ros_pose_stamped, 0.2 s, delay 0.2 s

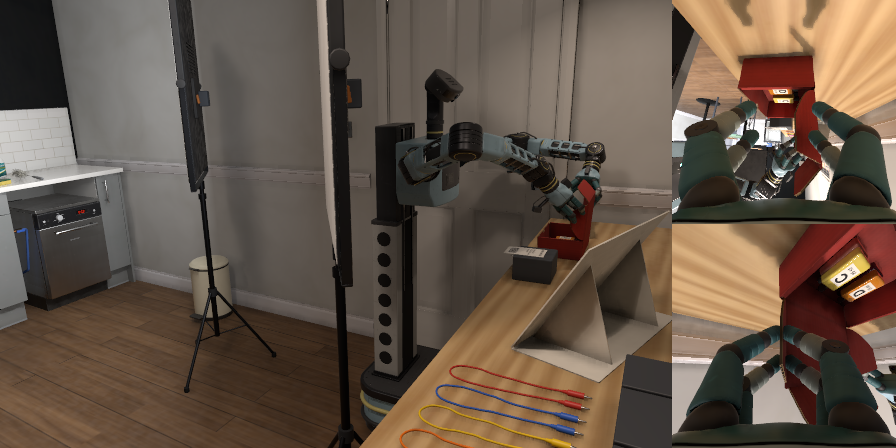R 548 -44 975, 54 41 -73, -58 81 2, 0, tips 19 -8 130, 19 5 130, -19 6 129, -19 -6 129. L 533 241 966, -11 -70 -70, 99 -13 -3, 57, tips 18 37 131, 19 -36 131, -19 -37 131, -19 37 131. Base. Camera 710 -1806 1392, -50 83 -25, 86 51 -4
right_pose: {position: {x: 0.5480, y: -0.0443, z: 0.9755}, orientation: {x: -0.282, y: 0.887, z: 0.122, w: 0.346}}
right_gripper: {position: 0.0000}
right_thumb: {thumb_x: 0.0187, thumb_y: -0.0077, thumb_z: 0.1297}
right_index: {index_x: 0.0186, index_y: 0.0045, index_z: 0.1299}
right_middle: {middle_x: -0.0186, middle_y: 0.0063, middle_z: 0.1285}
right_ring: {ring_x: -0.0186, ring_y: -0.0061, ring_z: 0.1291}
left_pose: {position: {x: 0.5332, y: 0.2413, z: 0.9665}, orientation: {x: 0.687, y: 0.615, z: -0.300, w: 0.243}}
left_gripper: {position: 0.0569}
left_thumb: {thumb_x: 0.0183, thumb_y: 0.0367, thumb_z: 0.1313}
left_index: {index_x: 0.0186, index_y: -0.0364, index_z: 0.1312}
left_middle: {middle_x: -0.0186, middle_y: -0.0371, middle_z: 0.1313}
left_ring: {ring_x: -0.0186, ring_y: 0.0370, ring_z: 0.1308}
base: {forward: 0.0000, left: 0.0000, turn_left: 0.000}

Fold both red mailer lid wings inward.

right_pose: {position: {x: 0.5473, y: -0.0420, z: 0.9768}, orientation: {x: -0.254, y: 0.898, z: 0.114, w: 0.341}}
right_thumb: {thumb_x: 0.0182, thumb_y: 0.0169, thumb_z: 0.1146}
right_index: {index_x: 0.0186, index_y: -0.0306, index_z: 0.1018}
right_middle: {middle_x: -0.0186, middle_y: -0.0248, middle_z: 0.1056}
right_ring: {ring_x: -0.0186, ring_y: 0.0247, ring_z: 0.1065}
left_pose: {position: {x: 0.5294, y: 0.2409, z: 0.9664}, orientation: {x: 0.688, y: 0.615, z: -0.300, w: 0.242}}
left_gripper: {position: 0.0572}
left_thumb: {thumb_x: 0.0183, thumb_y: 0.0369, thumb_z: 0.1305}
left_index: {index_x: 0.0186, index_y: -0.0367, index_z: 0.1312}
left_ring: {ring_x: -0.0186, ring_y: 0.0380, ring_z: 0.1307}
base: {forward: 0.0002, left: 0.0001, turn_left: 0.000}
